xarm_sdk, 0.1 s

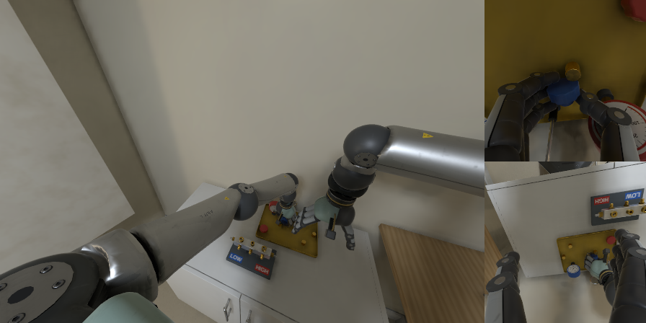R 483 -50 324, 0 0 -100, 0 100 0, 126, tips 0 -75 145, 23 74 147, 0 74 147, -23 74 147. L 709 80 30, 19 -4 -98, 19 98 0, 27, tips 0 18 143, 23 -16 145, 0 -26 147, -23 -18 145. Base. Head 27 35. Camera 136 38 774, 73 37 -57, 45 -89 0
right.set_servo_cartesian([482.8, -50.3, 323.8, -180.0, -0.2, 180.0])
right.set_gripper_position(850)
right.move_thumb(0.0, -75.3, 145.1)
right.move_index(23.0, 73.6, 146.7)
right.move_middle(0.0, 73.6, 146.7)
right.move_ring(-23.0, 73.6, 146.7)
left.set_servo_cartesian([709.2, 79.9, 29.8, 179.9, 10.9, 168.8])
left.set_gripper_position(182)
left.move_thumb(0.0, 18.3, 143.3)
left.move_index(23.0, -16.4, 145.1)
left.move_middle(0.0, -26.4, 146.8)
left.move_ring(-23.0, -17.9, 145.3)
base.move(0.0, 0.0, 0.0)
head.move(26.6, 34.6)

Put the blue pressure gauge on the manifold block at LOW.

right.set_servo_cartesian([482.8, -49.7, 323.8, -179.9, -0.1, 180.0])
left.set_servo_cartesian([707.8, 81.4, 46.1, 179.9, 10.8, 168.8])
left.set_gripper_position(86)
left.move_thumb(0.0, 18.3, 144.3)
left.move_index(23.0, -16.6, 146.1)
left.move_middle(0.0, -20.4, 145.8)
left.move_ring(-23.0, -18.1, 145.5)
base.move(0.2, 0.1, 0.0)
